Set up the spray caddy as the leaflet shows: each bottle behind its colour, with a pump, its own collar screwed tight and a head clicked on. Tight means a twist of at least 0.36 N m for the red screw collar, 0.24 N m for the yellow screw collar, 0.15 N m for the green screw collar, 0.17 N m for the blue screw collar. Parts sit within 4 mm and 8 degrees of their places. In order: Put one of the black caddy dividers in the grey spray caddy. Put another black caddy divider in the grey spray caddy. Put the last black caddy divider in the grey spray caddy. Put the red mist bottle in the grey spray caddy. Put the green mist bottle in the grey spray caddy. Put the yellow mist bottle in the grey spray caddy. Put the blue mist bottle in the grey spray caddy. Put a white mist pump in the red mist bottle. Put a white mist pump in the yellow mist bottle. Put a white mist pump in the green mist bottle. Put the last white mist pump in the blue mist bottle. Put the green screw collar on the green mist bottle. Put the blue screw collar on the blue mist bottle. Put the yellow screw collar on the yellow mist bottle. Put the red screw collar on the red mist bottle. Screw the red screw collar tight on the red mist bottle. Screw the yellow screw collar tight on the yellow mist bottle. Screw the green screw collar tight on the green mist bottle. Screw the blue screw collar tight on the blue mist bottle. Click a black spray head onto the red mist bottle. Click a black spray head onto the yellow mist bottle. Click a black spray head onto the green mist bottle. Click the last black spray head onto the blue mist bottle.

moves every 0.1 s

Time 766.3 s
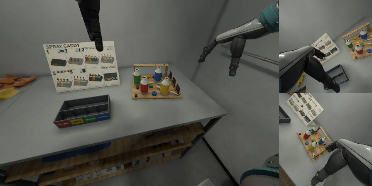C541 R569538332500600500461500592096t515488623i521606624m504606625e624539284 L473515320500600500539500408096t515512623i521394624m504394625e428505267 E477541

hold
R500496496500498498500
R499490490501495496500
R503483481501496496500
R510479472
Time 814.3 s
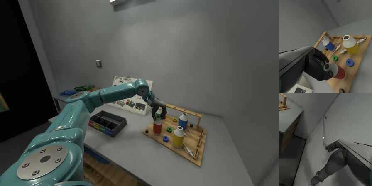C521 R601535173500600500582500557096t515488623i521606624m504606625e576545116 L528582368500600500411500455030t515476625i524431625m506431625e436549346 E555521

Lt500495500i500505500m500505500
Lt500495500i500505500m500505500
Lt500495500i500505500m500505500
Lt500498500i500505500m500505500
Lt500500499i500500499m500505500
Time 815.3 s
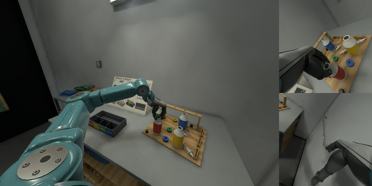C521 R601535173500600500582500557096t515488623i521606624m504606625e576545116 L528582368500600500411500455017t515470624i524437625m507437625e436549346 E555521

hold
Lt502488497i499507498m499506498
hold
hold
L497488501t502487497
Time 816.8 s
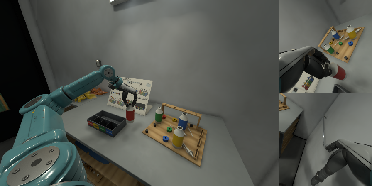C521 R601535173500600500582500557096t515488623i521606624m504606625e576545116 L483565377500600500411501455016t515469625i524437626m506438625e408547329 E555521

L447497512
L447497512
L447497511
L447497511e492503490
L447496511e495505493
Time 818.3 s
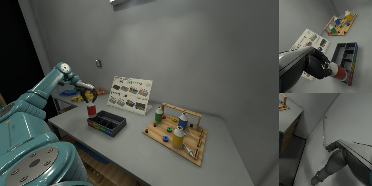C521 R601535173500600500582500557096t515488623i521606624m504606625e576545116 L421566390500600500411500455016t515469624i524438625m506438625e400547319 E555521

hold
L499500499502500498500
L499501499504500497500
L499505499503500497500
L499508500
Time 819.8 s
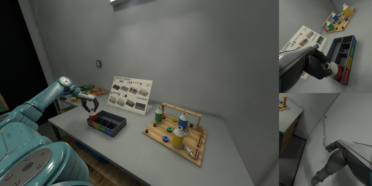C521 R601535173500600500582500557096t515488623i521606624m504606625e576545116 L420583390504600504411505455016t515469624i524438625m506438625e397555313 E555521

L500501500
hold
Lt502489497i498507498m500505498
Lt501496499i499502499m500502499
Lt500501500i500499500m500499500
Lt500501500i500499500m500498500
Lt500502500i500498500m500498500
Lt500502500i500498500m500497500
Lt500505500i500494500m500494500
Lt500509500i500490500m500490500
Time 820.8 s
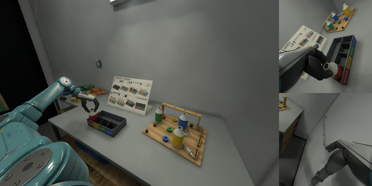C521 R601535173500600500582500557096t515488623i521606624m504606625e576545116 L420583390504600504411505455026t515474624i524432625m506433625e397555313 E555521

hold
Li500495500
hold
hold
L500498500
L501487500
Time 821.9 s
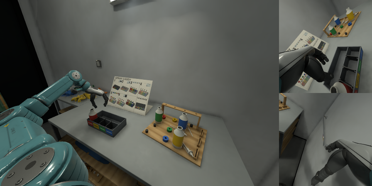C521 R601535173500600500582500557096t515488623i521606624m504606625e576545116 L439574391502600503411503455040t515481624i524426625m506426625e399552316 E555521

L556499502
L556499502500500500500
L555498502
L555498502499500500500
L556498503
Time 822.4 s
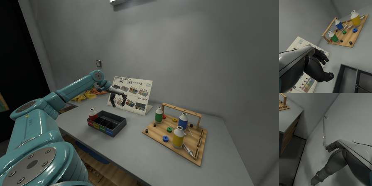C521 R601535173500600500582500557096t515488623i521606624m504606625e576545116 L466573392502600502411502454040t515481624i524426625m506426625e406549326 E555521

L556499503500500500500
L555498502500500500500
L555498502
L555498502500500500500
L555499502
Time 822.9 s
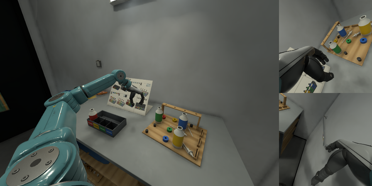C521 R601535173500600500582500557096t515488623i521606624m504606625e576545116 L499572393501600501411501454040t515481624i524426625m506426625e422547339 E555521

L555499503500500500500
L556498503499500501500
L555498502e545493517
L553498502
L544498502
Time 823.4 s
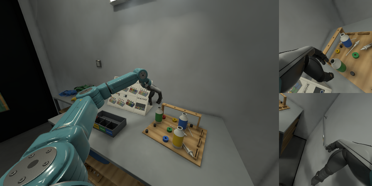C521 R601535173500600500582500557096t515488623i521606624m504606625e576545116 L526572394500600500411500454040t515481624i524426625m506426625e445544349 E555521

L532500501500500500500
L517500501
hold
hold
hold
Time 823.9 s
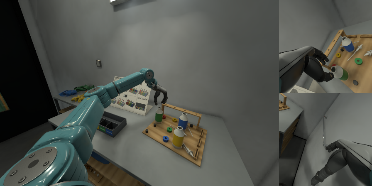C521 R601535173500600500582500557096t515488623i521606624m504606625e576545116 L535572395500600500411500454040t515481624i524426625m506426625e454544351 E555521

hold
hold
hold
L499500500
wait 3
L501508500
L501515499
L501518499
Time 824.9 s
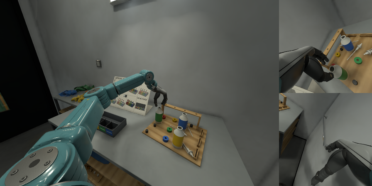C521 R601535173500600500582500557096t515488623i521606624m504606625e576545116 L535574395500600500411499454040t515481624i524426625m506426625e453545351 E555521

L500518499
L500515500
L500511500
L500505500
hold
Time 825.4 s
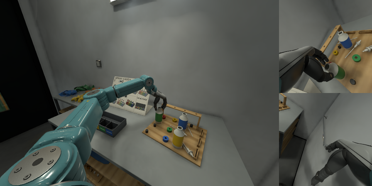C521 R601535173500600500582500557096t515488623i521606624m504606625e576545116 L535582394500600500411500454040t515481624i524426625m506426625e451547350 E555521

L500500500
Lt501494500i500505500m500504500
hold
Li500505500m500504500
Lt500496500i500505500m500504500
Lt500496500i500505500m500504500
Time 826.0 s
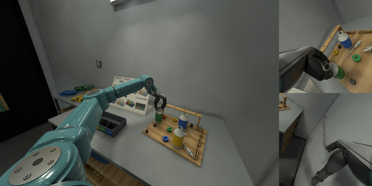C521 R601535173500600500582500557096t515488623i521606624m504606625e576545116 L535582394500600500411500454029t515475624i524431626m506431625e451547350 E555521

Lt500496500i500506500m500504500
Lt500496500i500506500m500504500
Lt500496500i500506500m500504501
Lt500501500i500501500m500504501
Lm500505500
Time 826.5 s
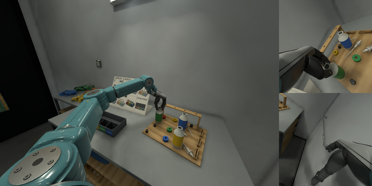C521 R601535173500600500582500557096t515488623i521606624m504606625e576545116 L535582394500600500411500454020t515472625i525438626m506437626e451547351 E555521

Lm500506499
Lm500503500
Lt500492498i499504499m500502499
Lt500487497i499506498m500502498
hold
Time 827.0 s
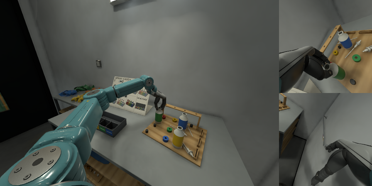C521 R601535173500600500582500557096t515488623i521606624m504606625e576545116 L535582394500600500411500454018t515472624i524438625m506439625e451547350 E555521

L498494500t501488497i499506498m500505498
L495482499
L485473497
L469472494
L455477491
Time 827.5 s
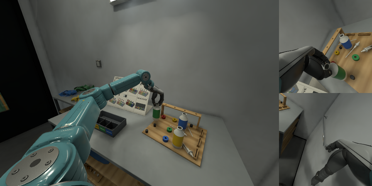C521 R601535173500600500582500557096t515488623i521606624m504606625e576545116 L530574393500600500411500454017t514471624i524438625m506439625e446545349 E555521

L448482490t502489497i499507498
L447488489t503487497m500506497
L446494489t503485496i498508498m500507497
L445499489
L445500489i498509497
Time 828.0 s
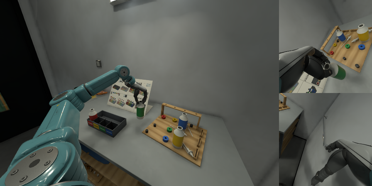C521 R601535173500600500582500557096t515488623i521606624m504606625e576545116 L499567387500600500411500454016t515471624i524438626m506439625e423546340 E555521

L445500489e463508474
L445500489e468511474
L446500490
L446500490
L446499489
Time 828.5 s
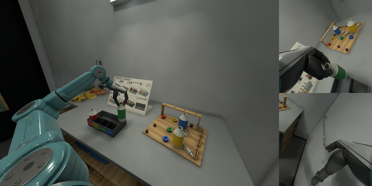C521 R601535173500600500582500557096t515488623i521606624m504606625e576545116 L469567382500600500411500454016t515471624i524439625m506439625e405551325 E555521

L446498489e480511473
L451497491
L462498493
L476498495
L490499498t502487497i499507498m499506498
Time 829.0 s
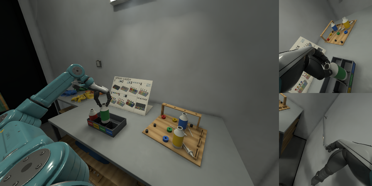C521 R601535173500600500582500557096t515488623i521606624m504606625e576545116 L447566377500600500411500454016t515471624i524439625m506439625e397554314 E555521

L498500500t501490497i499506498m500505498
hold
hold
L500502501502500500500
L500505501503500499500
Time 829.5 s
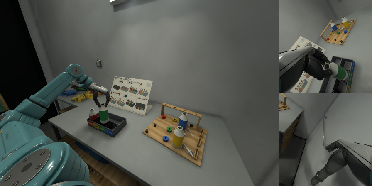C521 R601535173500600500582500557096t515488623i521606624m504606625e576545116 L446566377500600501411500455017t515471624i524439625m507440625e397554314 E555521

L500507500502500499500
L500509500
L500510500
L500512500
L500517500
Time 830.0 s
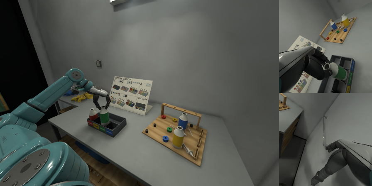C521 R601535173500600500582500557096t515488623i521606624m504606625e576545116 L446571377501600503411502455017t515471624i524439625m507440625e396556311 E555521

L500522500
L500521500
L500518500e499507496
L500515500e499507496
L500511500e499504497
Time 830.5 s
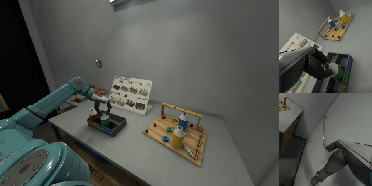C521 R601535173500600500582500557096t515488623i521606624m504606625e576545116 L446581377501600502411502455017t515471624i524439625m507440625e395559308 E555521

L500505500e499503497
hold
L500501500t502487497i499506498m499505498
Lt502485497i498507498
Lt502488497i499506498
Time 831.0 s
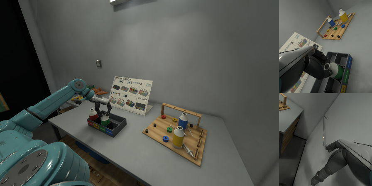C521 R601535173500600500582500557096t515488623i521606624m504606625e576545116 L446583377501600503411502455016t515471624i524439625m506440625e395560308 E555521

Lt501496499i500502499m500502499
Lt500501500i500499500m501500500
Lt500502500m501498500
Lt500502500i500498500m501498500
Lt500503500i500498500m500497500
Lt500506500i500492500m500492500
Lt500509500i500489500m500488500
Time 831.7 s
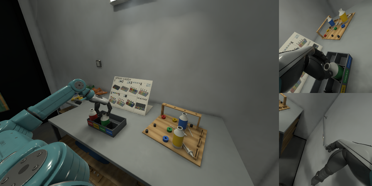C521 R601535173500600500582500557096t515488623i521606624m504606625e576545116 L446583377501600502411502455025t515476624i525435625m507436625e395560308 E555521

L500500500t500506500m500490500
Lt500502500i499495500
hold
hold
L500498500
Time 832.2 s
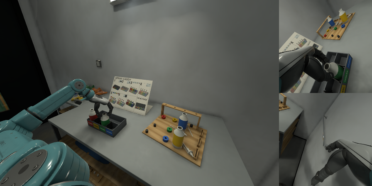C521 R601535173500600500582500557096t515488623i521606624m504606625e576545116 L446583377501600502411502455040t515481624i524426625m507426625e395560308 E555521

L501488500
L505478498
L520480493500497500500
L536488489500494500500
L546494486500493500500
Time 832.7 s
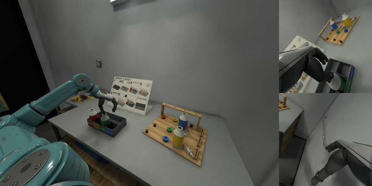C521 R601535173500600500582500557096t515488623i521606624m504606625e576545116 L454575375501600503413502451039t515480624i523426625m507426625e396557310 E555521

L550497485500493500500e507495514
L551498485499493500500e510495519
L551498485499493499500e513491522
L551498485500493499500e518490526
L551498485500493500500
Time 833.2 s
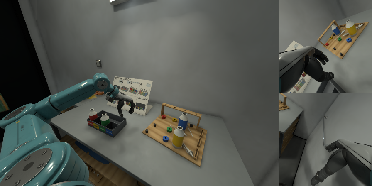C521 R601535173500600500582500557096t515488623i521606624m504606625e576545116 L484573366500600502421501438039t515480624i523426625m507426625e402552321 E555521

L551499485499492500500
L551499485499492499500
L551498485500493499500
L551498484500493500500
L551499484499492500500
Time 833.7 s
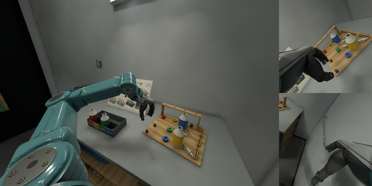C521 R601535173500600500582500557096t515488623i521606624m504606625e576545116 L512573357499600501431500428039t515480624i523426625m507426625e422547340 E555521

L551499485499492499500
L551498485500493499500
L550498485500493500500e560489516
L550499485500493500500
L549498485500493499500
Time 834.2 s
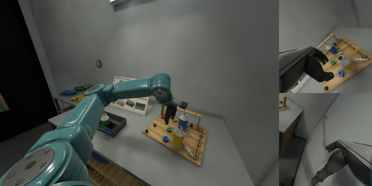C521 R601535173500600500582500557096t515488623i521606624m504606625e576544116 L537572350499600500440500420039t515480624i523426625m507426625e454542351 E555521

L540499487500494500500
L529499491500496500500
L515499496
hold
hold
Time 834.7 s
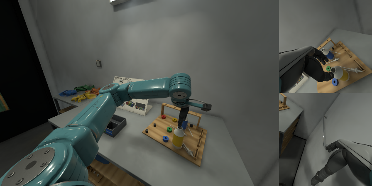C521 R601535173500600500582500557096t515488623i521606624m504606625e576545116 L550571345499600500445500416039t515480624i523426625m507426625e470540350 E555521

hold
L500508500
L499516500500500499500
L499519500
L500518500
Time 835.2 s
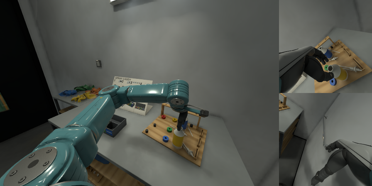C521 R601535173500600500582500557096t515488623i521606624m504606625e576545116 L550577345500600500445500416039t515480624i523426625m507426625e469543351 E555521

L501515499
L500511499
L499506500
hold
hold
Lt500496500i500503500m500503500
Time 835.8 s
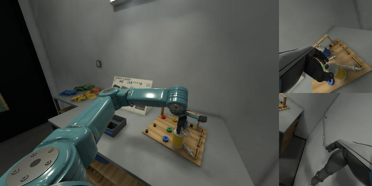C521 R601535173500600500582500557096t515488623i521606624m504606625e576545116 L550582345500600500445500416039t515480624i523426625m507426625e468545351 E555521

Lt500494500i500505500m500505500
Lt500494500
Lt500495500i500505500m500505500
Lt500496500i500505500m500505500
Lt500496500i500505500m500505500
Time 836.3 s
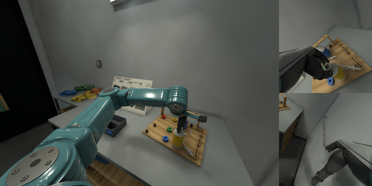C521 R601535173500600500582500557096t515488623i521606624m504606625e576545116 L550582345500600500445500416024t516473624i523434625m507433625e468545351 E555521

Lt500496500i500505500m500505500
Lt500496500i500505500m500505500
Lt500501500i501500500m500505500
Li500499500m500505500
Lt500494498i500503499m500501499
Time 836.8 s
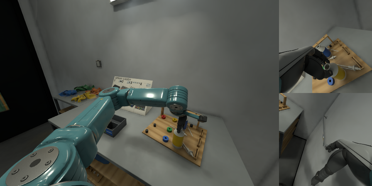C521 R601535173500600500582500557096t515488623i521606624m504606625e576545116 L550582345500600500445500416020t515473625i524436626m507439626e468545351 E555521

Lt501487497i499506499m499502499
hold
Lt500490498m500503499
L499497498t500490498i499506498m500505498
L497494497t501489497i499507497
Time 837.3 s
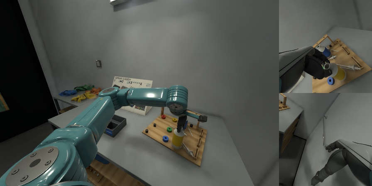C521 R601535173500600500582500557096t515488623i521606624m504606625e576545116 L550581345500600500445500416017t515470624i524437626m506438626e468545351 E555521

L496491495i499507498
L495488495
L495479495t501488497e499488499
L493468497e499483498
L484464501
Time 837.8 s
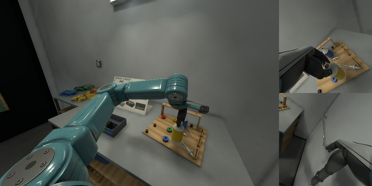C521 R601535173500600500582500557096t515488623i521606624m504606625e576545116 L546569343501600500445500416017t515470624i524437626m506438625e467540351 E555521

L473464507t501488496m500506497
L464466512t501487496i498508497
L459468514t501486496
L455473516t501485495i498509497m500506497
L452478517
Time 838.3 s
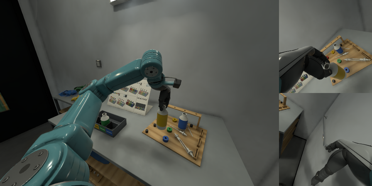C521 R601535173500600500582500557096t515488623i521606624m504606625e576545116 L525553350501600500445501416017t515470624i524437625m507438625e451537349 E555521

L450486518
L449492519
L448496519
L447498519
L448500519
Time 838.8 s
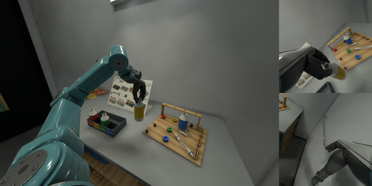C521 R601535173500600500582500557096t515488623i521606624m504606625e576545116 L497549360501600500445501416017t515469624i524437625m507438625e426543342 E555521

L448500519
L448500519500499501500e469516479
L448500519e475517480
L448500519
L447501518
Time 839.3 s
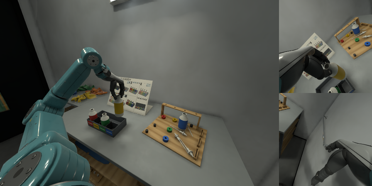C521 R601535173500600500582500557096t515488623i521606624m504606625e576545116 L468549371501600500446500416017t515469624i524437625m507438625e409552330 E555521

L447501518
L448502519
L448503519e486503482
L449507519e484497479
L456518516e484500477
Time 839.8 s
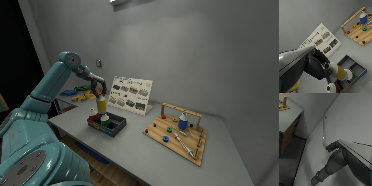C521 R601535173500600500582500557096t515488623i521606624m504606625e576545116 L440552381501600500446500416017t515469624i524437625m507438625e401554319 E555521

L466529512e487510478
L481533507
L495536502
L503531498
L507522496t507488498i500507498m500506498
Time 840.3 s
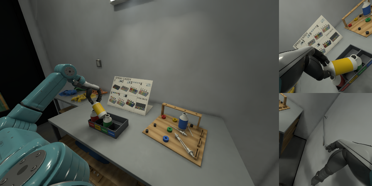C521 R601535173500600500582500557096t515488623i521606624m504606625e576544116 L432565383500600500446501416018t510471624i523436625m507438625e396558311 E555521

hold
hold
hold
L509501495
L514501490
